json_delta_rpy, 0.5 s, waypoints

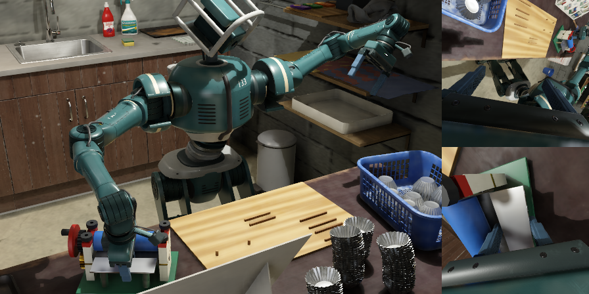R 503 -437 80, -28 14 -95, 85 -42 -31, 52. L 264 419 346, 10 -61 -79, -2 -79 61, 110. Base. Camera 1507 -677 851, -82 39 -42, 43 90 0

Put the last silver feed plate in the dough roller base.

{"right": {"position": {"x": -1.0, "y": 0.6, "z": -3.8}, "rotation": {"roll": -0.1, "pitch": -0.1, "yaw": 0.0}, "grip": 0.39}, "left": {"position": {"x": -0.2, "y": 0.3, "z": -0.3}}}
